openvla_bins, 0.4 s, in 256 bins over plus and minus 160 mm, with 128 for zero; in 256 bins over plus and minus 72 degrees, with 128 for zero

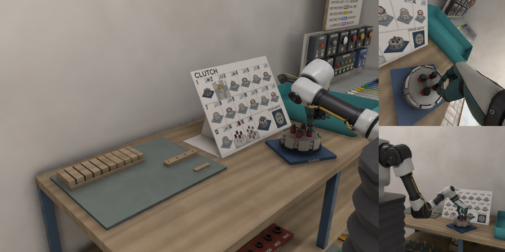R 398 2 1108, -1 93 37, 53 -31 79, 0, tips 13 35 124, 17 57 124, 6 45 62, -11 43 56, -22 42 51. Base. Camera 512, -1 -93 -37

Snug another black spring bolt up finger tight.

128 128 128 128 128 128 14 117 108 135 126 143 133 128 128 128 128 128 128 128 128 128 128 128 128
